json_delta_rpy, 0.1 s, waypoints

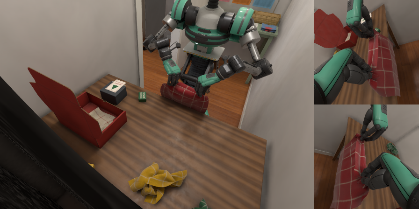R 522 5 160, 3 5 -100, 41 91 6, 0, tips 14 36 125, 21 49 125, 4 52 126, -12 47 121, -28 49 109. L 522 162 161, 3 -5 -100, -41 91 -6, 0, tips 14 -36 125, 21 -49 125, 4 -48 125, -13 -47 121, -28 -49 109. Base. Camera 1201 277 694, -62 -34 -70, -51 86 4

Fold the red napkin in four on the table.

{"right": {"position": {"x": 1.8, "y": 0.0, "z": -1.0}, "rotation": {"roll": 0.2, "pitch": 0.1, "yaw": -0.7}, "thumb": {"thumb_x": 2.7, "thumb_y": 13.1, "thumb_z": -3.9}, "index": {"index_x": -1.1, "index_y": -7.2, "index_z": -2.7}, "middle": {"middle_x": 0.4, "middle_y": -3.6, "middle_z": -2.0}, "ring": {"ring_x": 0.0, "ring_y": 0.3, "ring_z": -0.1}, "little": {"little_x": 0.1, "little_y": 0.0, "little_z": 0.0}}, "left": {"position": {"x": 1.7, "y": 0.1, "z": -0.8}, "rotation": {"roll": 0.3, "pitch": 0.0, "yaw": 0.7}, "grip": 0.01, "thumb": {"thumb_x": 2.0, "thumb_y": -14.7, "thumb_z": -4.7}, "index": {"index_x": -1.0, "index_y": 5.0, "index_z": -2.1}, "middle": {"middle_x": 0.0, "middle_y": 2.2, "middle_z": -1.2}, "ring": {"ring_x": 0.0, "ring_y": -0.3, "ring_z": -0.1}, "little": {"little_x": 0.1, "little_y": -0.9, "little_z": 0.0}}, "base": {"forward": 84.0, "left": 0.0, "turn_left": 0.0}}
